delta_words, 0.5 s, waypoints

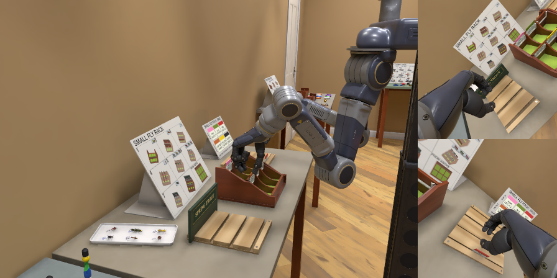R 248 445 1597, -9 100 3, -93 -9 35, 16, tips 15 32 124, 24 62 125, 6 62 125, -10 41 66, -21 39 60. L 114 357 980, 0 100 0, 81 0 -59, 24, tips 15 -27 124, 23 -66 126, 7 -66 125, -10 -40 66, -22 -39 59. Base. Camera 576, 0 26 96, 100 0 0

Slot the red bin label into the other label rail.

R right 26 down 58 away 43 tipright 2t500500500i500500500m500500500r500500499l499500499 L right 0 open 1t500501500i499499500r500500499l500500500 B500500500
